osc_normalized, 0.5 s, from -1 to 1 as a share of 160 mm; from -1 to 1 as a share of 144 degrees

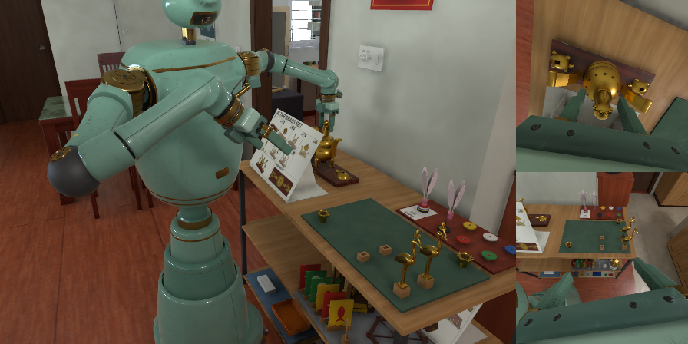R 409 -106 416, 38 61 -69, 92 -35 20, 110. L 146 696 208, 1 2 -100, 91 -40 0, 58. Base. Camera 882 -779 720, -55 73 -41, 80 60 -1

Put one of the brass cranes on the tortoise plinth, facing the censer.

[0.000, 0.000, 0.000, 0.000, 0.000, 0.000, -1.00, 0.034, -0.034, 0.391, 0.006, -0.005, -0.024, -0.05, 0.000, 0.000, 0.000]
